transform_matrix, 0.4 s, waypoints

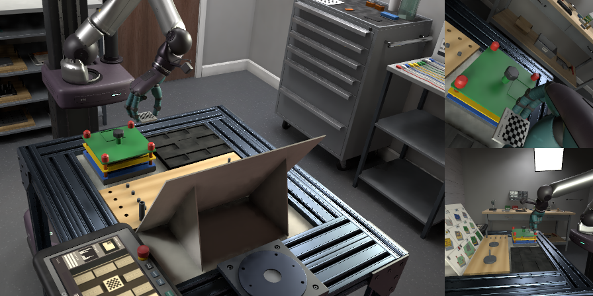R 473 61 970, 1 1 -100, 2 -100 -1, 45, tips 15 16 124, 24 76 126, 6 76 125, -10 42 56, -22 42 51. Base. Camera 1597 -443 1643, -69 49 -53, 53 84 9
matrix: 1.000 0.018 0.010 0.473 0.018 -1.000 0.006 0.061 0.010 -0.006 -1.000 0.970; gripper: 0.045; thumb: 0.015 0.016 0.124; index: 0.024 0.076 0.126; middle: 0.006 0.076 0.125; ring: -0.010 0.042 0.056; little: -0.022 0.042 0.051
base: 0.000 0.000 0.000

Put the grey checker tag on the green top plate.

matrix: 1.000 0.018 0.010 0.465 0.018 -1.000 0.003 -0.007 0.010 -0.003 -1.000 0.971; gripper: 0.031; thumb: 0.016 0.028 0.123; index: 0.023 0.070 0.125; middle: 0.006 0.071 0.124; ring: -0.010 0.043 0.056
base: 0.000 0.000 0.001
